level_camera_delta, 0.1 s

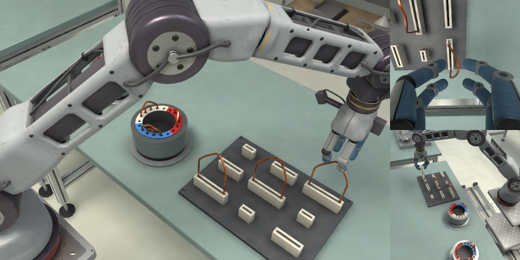R 320 625 551, 0 100 0, 66 0 75, 25, tips 19 -20 146, 18 21 146, -18 20 146, -18 -20 146. Base. Camera 1636, 1 71 71, 100 -1 0

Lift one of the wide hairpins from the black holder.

R500513500500499500501t500501500i500499500m500500500r500500500 B500500500
